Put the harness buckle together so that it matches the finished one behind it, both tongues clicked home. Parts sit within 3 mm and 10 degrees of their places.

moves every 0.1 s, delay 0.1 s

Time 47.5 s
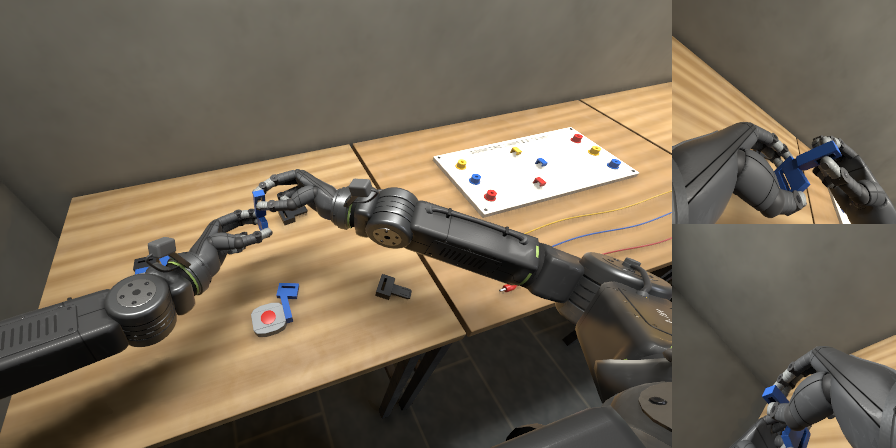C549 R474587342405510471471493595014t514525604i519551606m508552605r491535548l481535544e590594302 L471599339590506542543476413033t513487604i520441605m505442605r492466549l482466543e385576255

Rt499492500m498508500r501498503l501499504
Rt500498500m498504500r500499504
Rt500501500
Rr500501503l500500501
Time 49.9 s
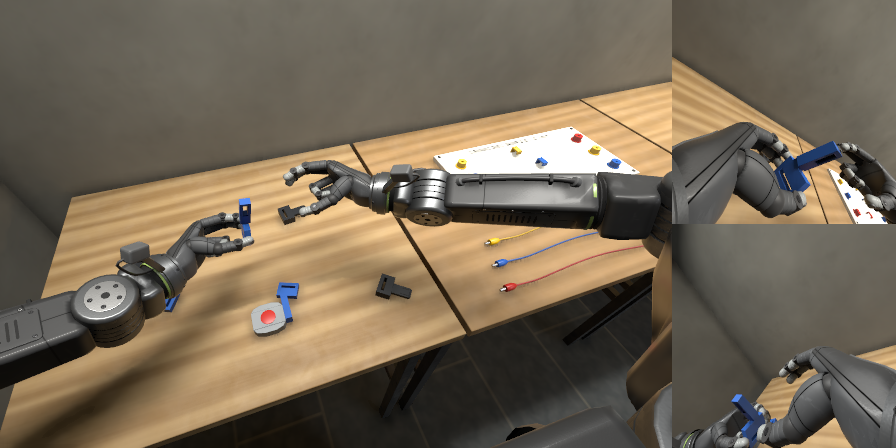C549 R488587345409521463460490591058t513504604i519575606m506575605r491534555l482533550e600561308 L465599336593514534536484408033t513487604i520441605m505443605r492465547l482465543e381570250

R513504500508489490500 L498501497504507508500
R513505499508489489500 L498501497504507508500
R513505499508488489500 L498501497504508509500
R514505499508488489500 L498500497504508509500
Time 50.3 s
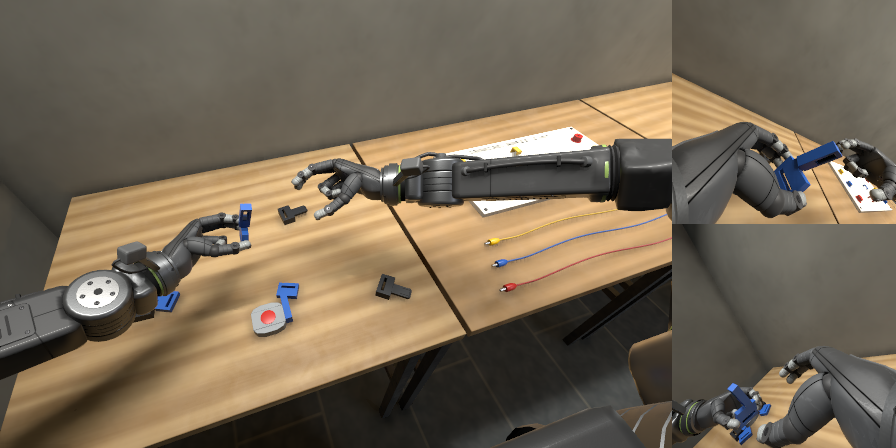C549 R492589345417533456449487585058t513504604i519575606m506575605r491534555l482533550e599550310 L464600335594520528530490405033t513487604i520441605m505443605r492465547l482465543e380568250

R515505499508488489500e492478503 L497500497504508510500
R516505499509487488500e494482502 L497500497504508510500
R516505499509487488500 L497501497504509510500
R516505500509487488500e495488502 L497501497504509510500
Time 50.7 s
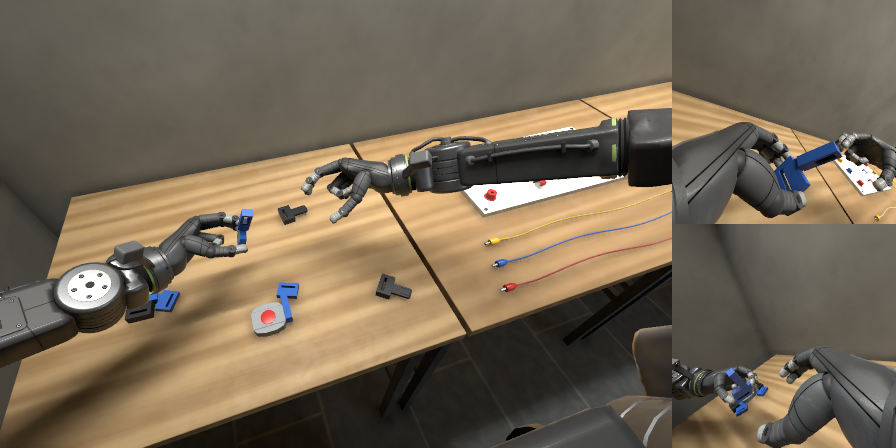C549 R497591344428546449437487577058t513504604i519575606m506575605r491534555l482533550e597542310 L463600334593529521523497403033t513487604i520441605m505443605r492465547l482465543e380566250

R516506500509487488500 L497502497504509510500
R516506499509486487500e495492502 L497501497504509511500
R516506498509486487500 L497501497504510511500
R516506498510486487500e496495501 L497501497505510511500
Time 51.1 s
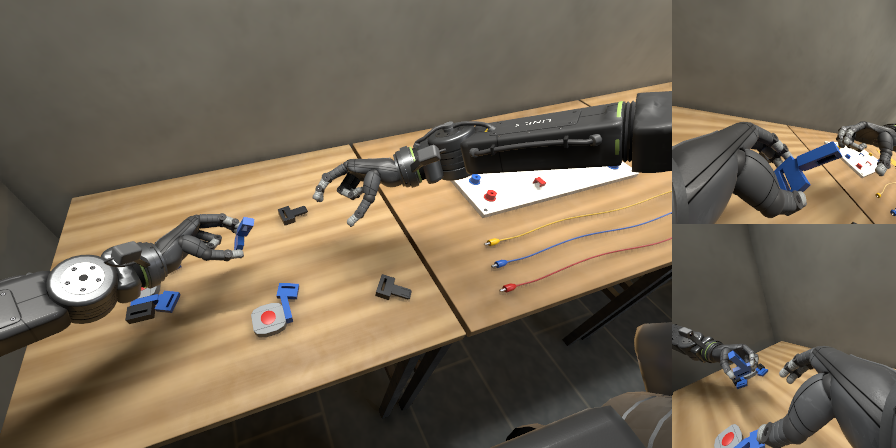C549 R503594344442560445425489566058t513504604i519575606m506575605r491534555l482533550e596539310 L462602334591538513513503401033t513487604i520441605m505443605r492465547l482465543e380564250

R516506498510486487500e497496501 L497501497505510511500
R516506498510486487500 L497501497505510511500
R516506498510485487500e497498502 L498500497505510511500
R515507497510485489500 L498501497505510511500
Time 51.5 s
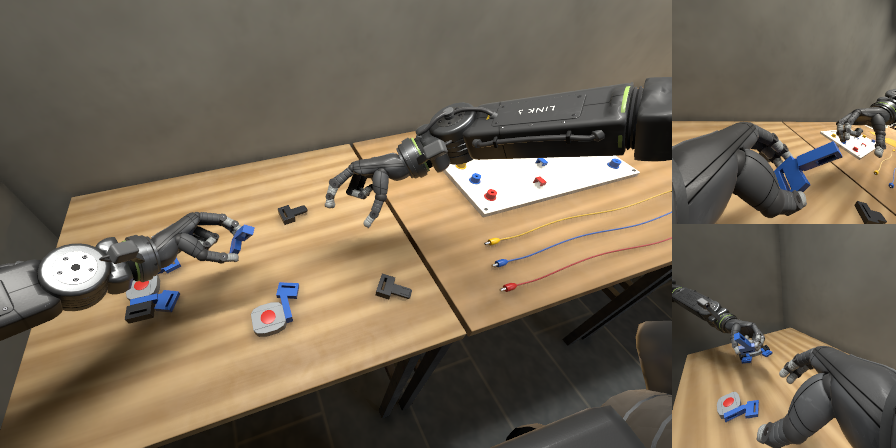C549 R508596344460573444415494553058t513504604i519575606m506575605r491534555l482533550e595537310 L461602333587549506501509400033t513487604i520441605m505443605r492465547l482465543e380562250

R513507496509484491500e497506503 L498501497505510511500
R510507495509482494500e497511504 L498501497505510511500
R508507494508481497500 L498501497504510511500
R507507494507480499500 L498501497504510511500
